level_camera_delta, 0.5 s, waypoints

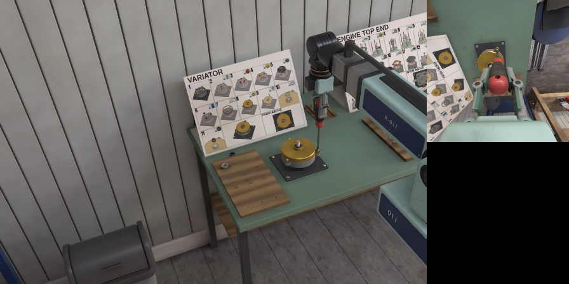R 244 898 1264, 0 100 0, 27 0 -96, 31. Base. Camera 1120, -7 62 78, 99 11 0

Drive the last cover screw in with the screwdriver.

R496504503500654500491 B500500500
